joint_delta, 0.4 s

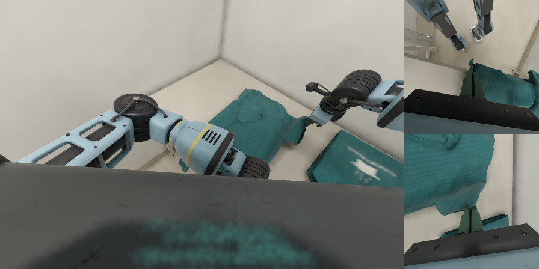R joints 119 64 -114 106 -109 71 -2, 506 -407 942, 25 -19 -95, 71 -63 31, 3. L joints 91 -7 -104 109 78 -86 -104, 204 -82 860, -12 8 -99, 67 74 -3, 3. Torso joints 467. Base. Camera 142 4 1371, 53 4 -85, 7 -100 0

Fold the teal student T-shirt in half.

R501448526488485499538502 L518518503513506484495501 B500500500
